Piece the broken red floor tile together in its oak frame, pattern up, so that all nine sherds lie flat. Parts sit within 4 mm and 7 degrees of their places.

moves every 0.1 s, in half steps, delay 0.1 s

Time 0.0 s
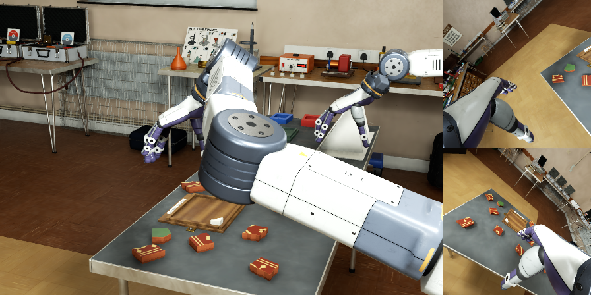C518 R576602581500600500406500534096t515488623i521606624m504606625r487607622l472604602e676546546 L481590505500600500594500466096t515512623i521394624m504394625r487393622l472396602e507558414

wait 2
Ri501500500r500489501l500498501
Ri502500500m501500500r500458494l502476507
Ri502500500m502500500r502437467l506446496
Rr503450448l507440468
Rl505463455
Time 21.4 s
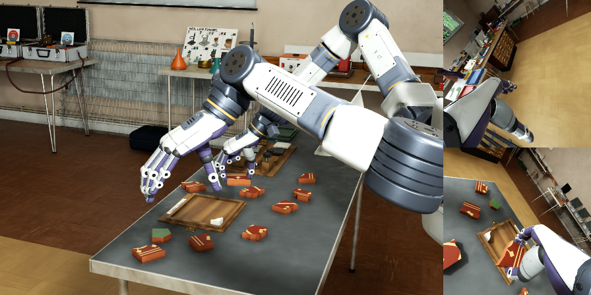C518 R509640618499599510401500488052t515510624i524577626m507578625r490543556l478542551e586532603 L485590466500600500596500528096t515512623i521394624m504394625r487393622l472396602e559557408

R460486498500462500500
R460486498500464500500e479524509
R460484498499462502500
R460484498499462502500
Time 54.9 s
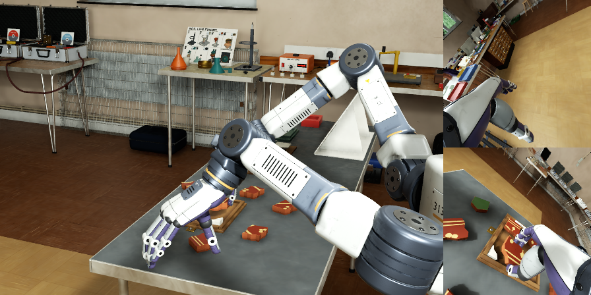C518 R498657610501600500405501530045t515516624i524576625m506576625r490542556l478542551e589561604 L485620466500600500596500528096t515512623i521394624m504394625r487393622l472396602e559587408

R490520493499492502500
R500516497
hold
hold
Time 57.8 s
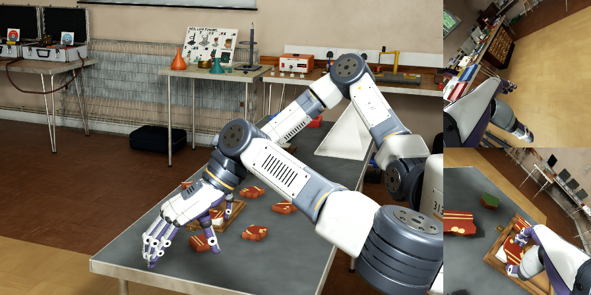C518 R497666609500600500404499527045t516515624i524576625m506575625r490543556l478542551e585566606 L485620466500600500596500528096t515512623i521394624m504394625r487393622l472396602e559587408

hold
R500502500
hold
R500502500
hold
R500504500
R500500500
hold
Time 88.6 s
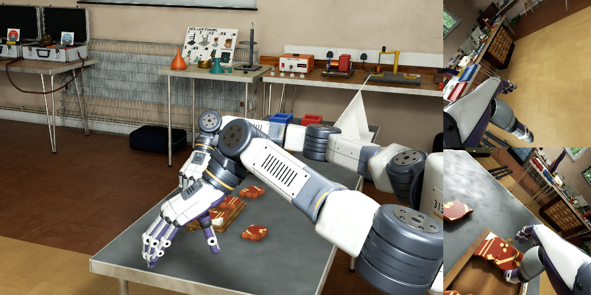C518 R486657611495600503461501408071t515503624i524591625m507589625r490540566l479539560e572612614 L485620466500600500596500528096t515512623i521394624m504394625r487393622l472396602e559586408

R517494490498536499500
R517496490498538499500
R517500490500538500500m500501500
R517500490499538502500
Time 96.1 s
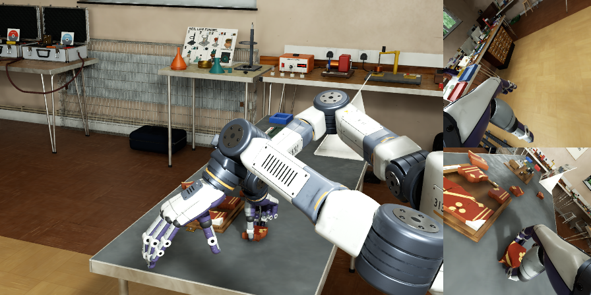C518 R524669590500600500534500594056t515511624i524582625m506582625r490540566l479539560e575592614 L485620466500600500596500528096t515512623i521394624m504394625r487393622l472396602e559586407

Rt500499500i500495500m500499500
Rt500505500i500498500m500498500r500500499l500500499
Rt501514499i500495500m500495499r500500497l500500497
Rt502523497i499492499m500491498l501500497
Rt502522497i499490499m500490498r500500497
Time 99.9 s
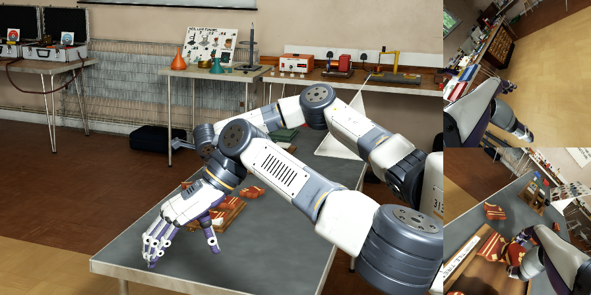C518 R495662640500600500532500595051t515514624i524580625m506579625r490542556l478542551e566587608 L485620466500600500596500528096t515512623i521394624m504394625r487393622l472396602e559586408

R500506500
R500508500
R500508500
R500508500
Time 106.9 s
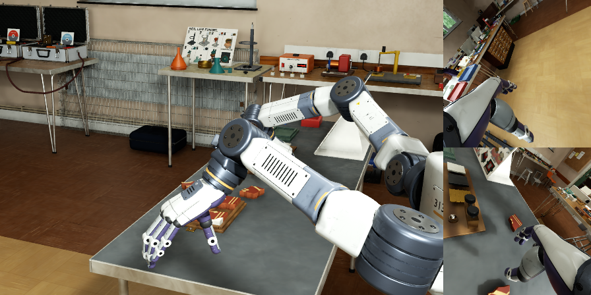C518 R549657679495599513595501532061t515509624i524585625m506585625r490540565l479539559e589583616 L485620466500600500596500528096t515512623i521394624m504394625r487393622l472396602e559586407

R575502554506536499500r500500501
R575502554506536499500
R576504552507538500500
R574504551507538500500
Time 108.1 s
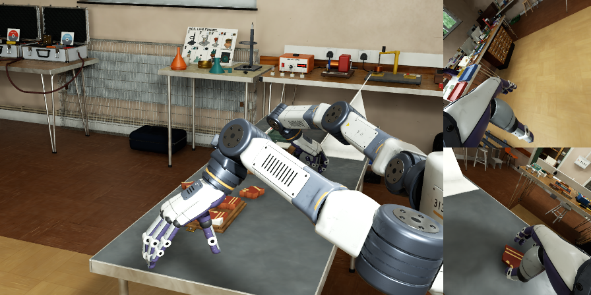C518 R576662698503598520599500487061t515509624i524585625m506585625r490540566l479539560e585601619 L485620466500600500596500528096t515512623i521394624m504394625r487393622l472396602e559586407

hold
R500506500t500503500i500498500m500498500r500500499
R501514498t500509500i500496500m500496500r500500498l500500498
R501522498502500501500t500503500i500498500m500498500r500500499l499500500
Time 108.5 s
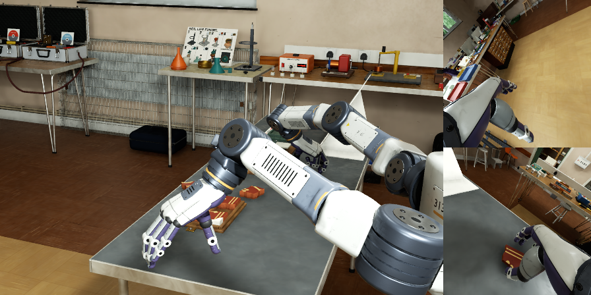C518 R576664698503598520599500487056t515512625i524583625m506583625r490540565l479539559e585601619 L485620466500600500596500528096t515512623i521394624m504394625r487393622l472396602e559586407

R501526498t500509499i500495500m500495499r500500498l500500498
R501524498t500498500i500499500m500499500r500500501l500500501
R501520498
R500510500
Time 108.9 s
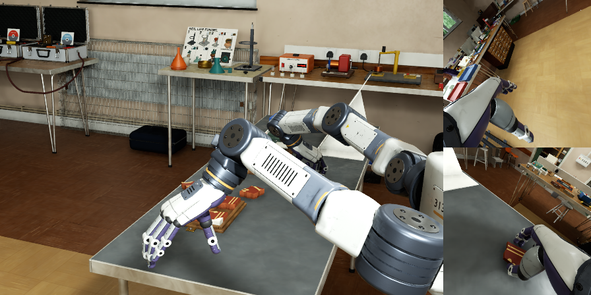C518 R576668698502598521599500487051t515515624i524580625m506581625r490540565l479539559e585602619 L485620466500600500596500528096t515512623i521394624m504394625r487393622l472396602e559586407

hold
hold
hold
Rt500505500i500495500m500495500
hold
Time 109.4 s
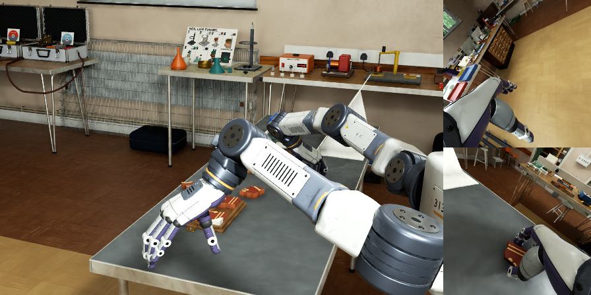C518 R576669698502598521599500487051t515514625i524580625m506580625r490540566l479539560e585602619 L485620466500600500596500528096t515512623i521394624m504394625r487393622l472396602e559586407

Rt500505500i500495500m500495500
Rt500504500i500495500m500495500
Rt500504500i500495500m500495500
Rt500500499i500499500m500499500
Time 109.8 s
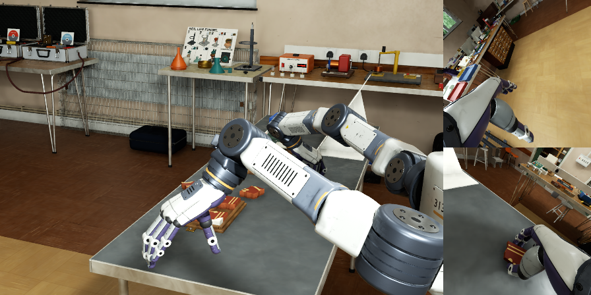C518 R576669698502598521599500487041t515518625i524574626m506574626r490540566l479539560e585602619 L485620466500600500596500528096t515512623i521394624m504394625r487393622l472396602e559586407

Rt500509498i500497499m500497498r500500499l500500499
Rt501517497i499494499m500494498r500500497l500500497
Rt502522495i499491498m500490497l501500497
Ri499491498r500500497
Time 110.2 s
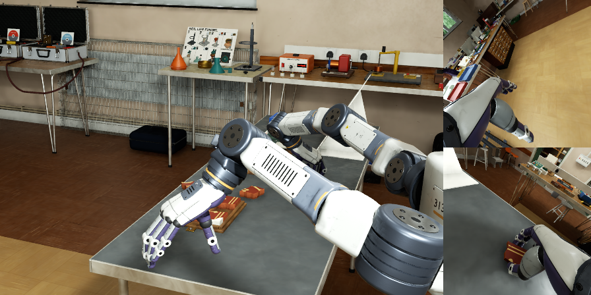C518 R576669698502598521599500487038t515520624i524573625m506574625r490540563l479539557e585602619 L485620466500600500596500528096t515512623i521394624m504394625r487393622l472396602e559586407

Rt502521495i499489498m499488497r500500497l501501498
Rl500500498
Rr500500497l500500498
Rm500489497l500500498
Rr500501497l500501498
R500498500
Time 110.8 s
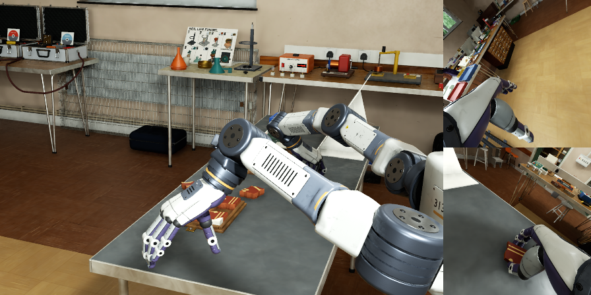C518 R576669698502598521599500487038t515520624i524573625m506574625r490540559l479540554e585602619 L485620466500600500596500528096t515512623i521394624m504394625r487393622l472396602e559586407

R500488500
R500472500r499501498l500501499
R498448499500498500500
R492432494500492500500
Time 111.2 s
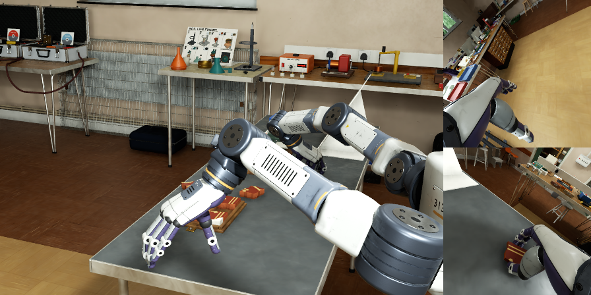C518 R576665698503598521599500487038t515520624i524573625m506574625r490541557l479541552e586599619 L485620466500600500596500528096t515512623i521394624m504394625r487393622l472396602e559586407

R477440484500480500500r500502499l500501499
R464460471500468500500e527418487
R454478464500460500500
R452488463500460500500
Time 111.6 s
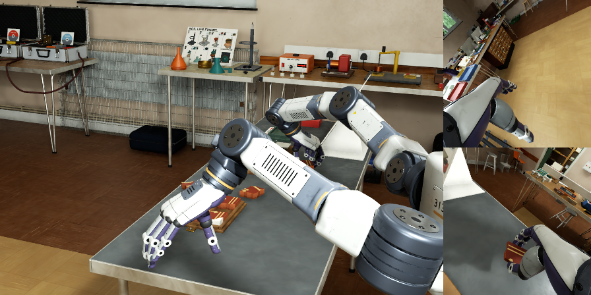C518 R571655694499598521600500504038t515520624i524573625m506574625r490543556l478542551e591584617 L485620466500600500596500528096t515512623i521394624m504394625r487393622l472396602e559586408

R451496465499460502500
R451498465499458502500
R453500466499458502500
R453500466500460500500
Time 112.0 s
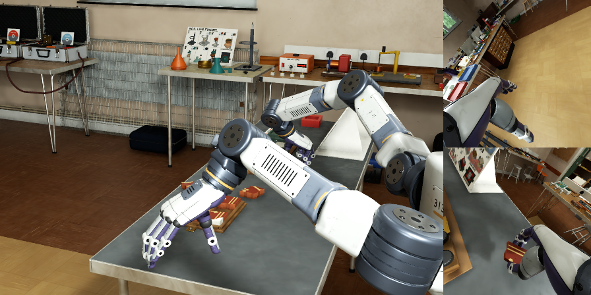C518 R561654687493598520595500532038t515520624i524573625m506574625r490543556l478542551e595576614 L485620466500600500596500528096t515512623i521394624m504394625r487393622l472396602e559586408

R452500468500460500500
R452500468500460500500
R455500467499460502500
R453500466499460502500
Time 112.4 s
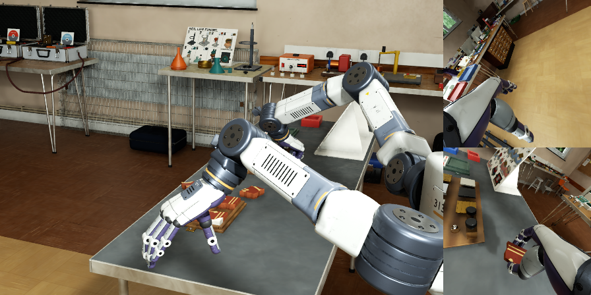C518 R551654680488598517582500557038t515520624i524573625m506574625r490543556l478542551e596571613 L485620466500600500596500528096t515512623i521394624m504394625r487393622l472396602e559586408

R453500466500458500500
R451500465500458500500e504484491
R453500466500460500500
R453500466500460500500
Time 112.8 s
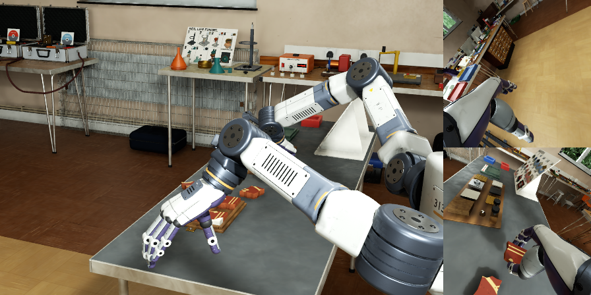C518 R541654673484598513562500578038t515520624i524573625m506574625r490543556l478542551e598568611 L485620466500600500596500528096t515512623i521394624m504394625r487393622l472396602e559587408

R453500466499458502500
R452500468499460502500
R452500468500460500500
R453502466500460500500
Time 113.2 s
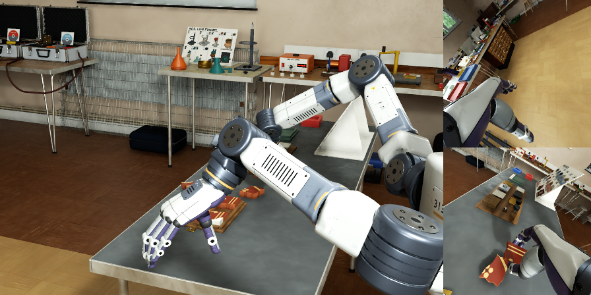C518 R531655666480598507538501593038t515520624i524573625m506574625r490543556l478542551e599568611 L485620466500600500596500528096t515512623i521394624m504394625r487393622l472396602e559587408

R453502466500458500500
R452500468499458502500
R452500468499460502500
R452502468502460501500
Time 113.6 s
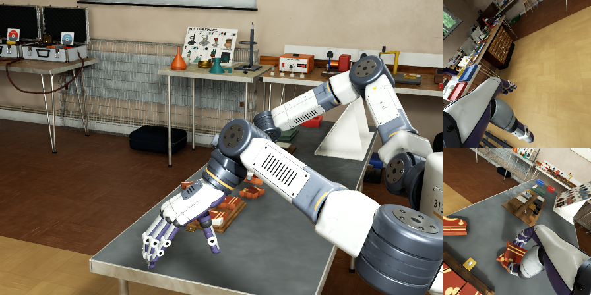C518 R521655659479598501509501600038t515520624i524573625m506574625r490543556l478542551e599569612 L485620466500600500596500528096t515512623i521394624m504394625r487393622l472396602e559587408

R452502468500460500500
R450500467500458500500
R449498468499460502500e492508504
R450498467500460500500
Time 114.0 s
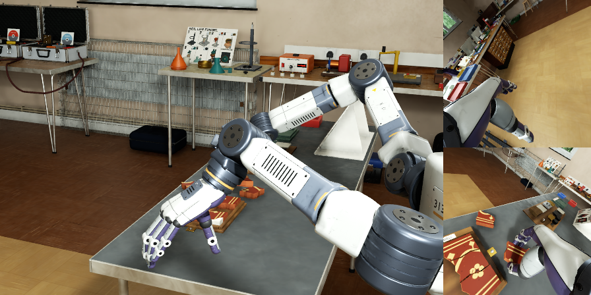C518 R511655653480598496481500598038t515520624i524573625m506574625r490543556l478542551e598571613 L485620466500600500596500528096t515512623i521394624m504394625r487393622l472396602e559586408

R452500468500460500500
R450502467500458500500
R452500468499460502500
R453500466499460502500
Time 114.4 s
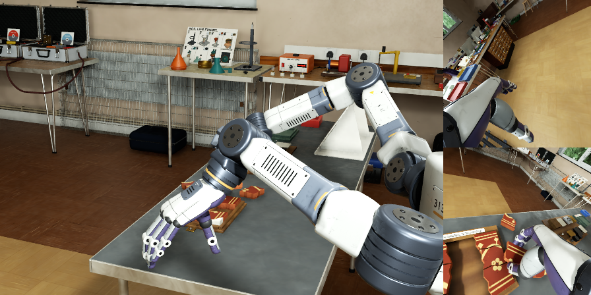C518 R501656646482598490454501589038t515520624i524573625m506574625r490543556l478542551e596575614 L485620466500600500596500528096t515512623i521394624m504394625r487393622l472396602e559586407

R453500466500460503500
R451500465502458501500
R450500467500458500500
R450500467500460500500
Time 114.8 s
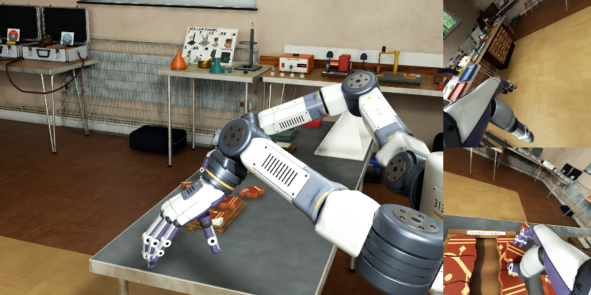C518 R492656638485598485431500572038t515520624i524573625m506574625r490543556l478542551e593583617 L485620466500600500596500528096t515512623i521394624m504394625r487393622l472396602e559586407

R450502467500460500500
R450504467500460500500
R453504469500462500500
R460506474500466503500
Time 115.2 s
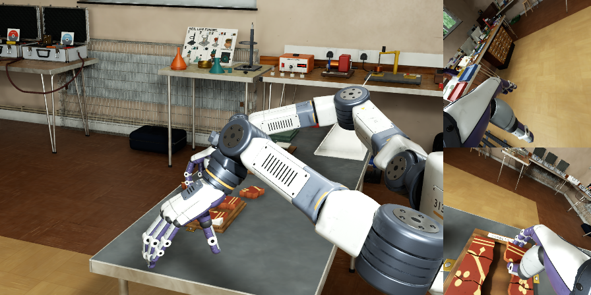C518 R482656632490598481413501550038t515520624i524573625m506574625r490543556l478542551e588595618 L485620466500600500596500528096t515512623i521394624m504394625r487393622l472396602e559586407

R474514484500478503500
R489520492
R497514498500498500500
hold
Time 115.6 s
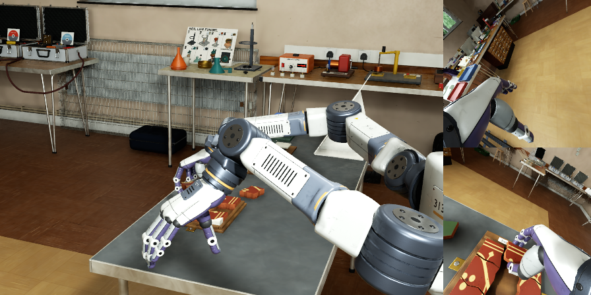C518 R477659629492598480408500538038t515520624i524573625m506574625r490543556l478542551e585600618 L485620466500600500596500528096t515512623i521394624m504394625r487393622l472396602e559586408

hold
hold
R501500498503500500500
R501502498504500498500
R501504498504500498500
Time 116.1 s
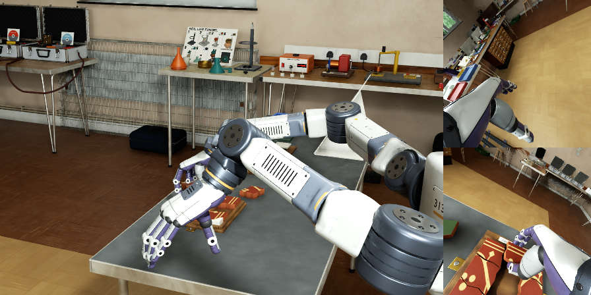C518 R477660629492598481408500538038t515520624i524573625m506574625r490543556l478542551e585600618 L485620466500600500596500528096t515512623i521394624m504394625r487393622l472396602e559586407

R501506498
R501506498
R502508501
R502508501
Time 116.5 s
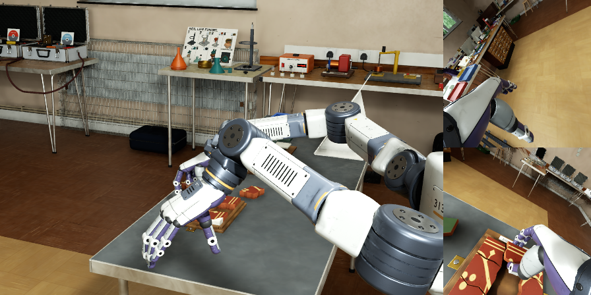C518 R477661628493598483408500538038t515520624i524573625m506574625r490543556l478542551e585600618 L485620466500600500596500528096t515512623i521394624m504394625r487393622l472396602e559586407

R500508500
R500508500
R500510500
R500510500
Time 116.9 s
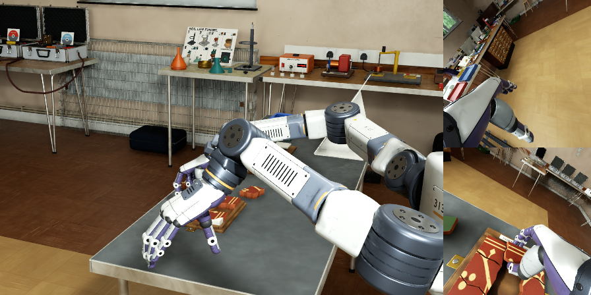C518 R477663629493598483408500538038t515520624i524573625m506574625r490543556l478542551e584601618 L485620466500600500596500528096t515512623i521394624m504394625r487393622l472396602e559586407

R500508500
R500508500
R501508498
R501508498
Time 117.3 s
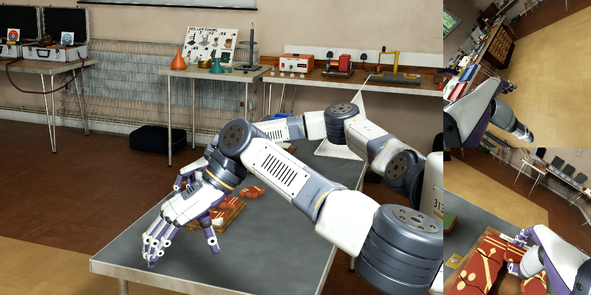C518 R477665629493598483408500538038t515520624i524573625m506574625r490543556l478542551e584601618 L485620466500600500596500528096t515512623i521394624m504394625r487393622l472396602e559586407

hold
hold
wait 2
R497498500
R497500500
